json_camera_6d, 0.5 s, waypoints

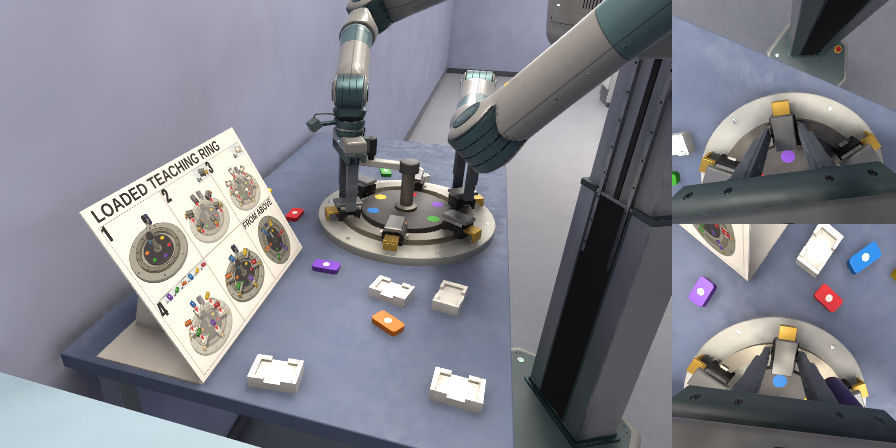R 27 -55 1146, -1 89 46, -23 -45 86, 51. L 321 -83 1209, -1 89 46, 23 45 -86, 51. Base. Camera 546, 1 -89 -46
{"right": {"position": [0.027, -0.055, 1.146], "rotation": [-0.972, 0.096, -0.213, -0.233, -0.449, 0.863], "gripper": 0.051}, "left": {"position": [0.321, -0.083, 1.209], "rotation": [0.973, -0.097, 0.210, 0.231, 0.447, -0.864], "gripper": 0.051}, "base": [0.000, 0.000, 0.000]}

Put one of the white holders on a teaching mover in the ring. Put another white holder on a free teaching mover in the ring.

{"right": {"position": [0.027, -0.055, 1.147], "rotation": [-0.974, 0.091, -0.206, -0.225, -0.452, 0.863], "gripper": 0.051}, "left": {"position": [0.316, -0.103, 1.180], "rotation": [0.975, -0.090, 0.202, 0.221, 0.453, -0.864], "gripper": 0.051}, "base": [0.000, 0.000, 0.001]}
